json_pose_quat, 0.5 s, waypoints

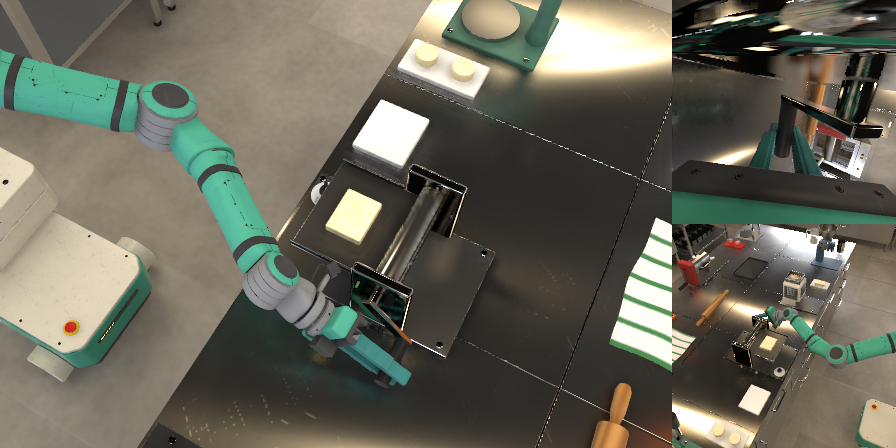R 989 13 64, 87 -1 -49, 49 0 87, 26. Camera 1049 -309 1188, -23 42 -88, 88 48 0
{"arm": {"position": [0.989, 0.013, 0.064], "rotation": [0.360, 0.614, 0.608, 0.351], "gripper": 0.026}}

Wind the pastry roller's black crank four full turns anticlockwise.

{"arm": {"position": [1.017, 0.012, 0.168], "rotation": [0.357, 0.613, 0.611, 0.352], "gripper": 0.018}}
